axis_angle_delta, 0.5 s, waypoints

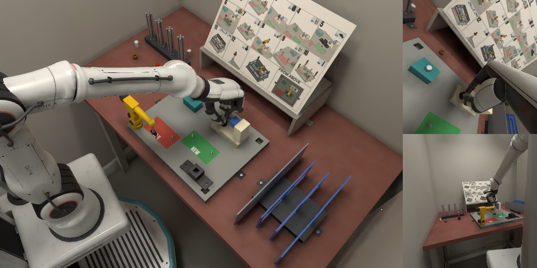R 599 3 83, 8 -27 -96, 98 21 2, 1, tips 22 49 177, 23 79 178, 9 64 90, -14 60 80, -31 59 72. Base. Camera 212 -477 956, 28 45 -85, 85 -52 0

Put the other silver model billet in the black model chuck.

position: 0.0 0.1 -0.1; rotation: -0.11 -0.89 0.45 0.1; gripper: 0.0; thumb: 0.0 0.1 -0.1; index: 0.0 0.0 0.0; middle: 0.0 0.0 0.0; ring: 0.0 0.0 0.0; little: 0.1 0.0 0.0
